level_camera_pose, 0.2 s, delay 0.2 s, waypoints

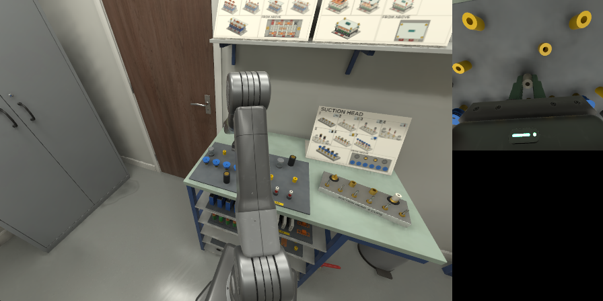R 88 626 683, 0 100 0, 92 0 -39, 19. Base. Camera 1533, 0 63 78, 100 0 0
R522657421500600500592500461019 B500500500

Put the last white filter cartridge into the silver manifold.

R524651420500600500592500461011
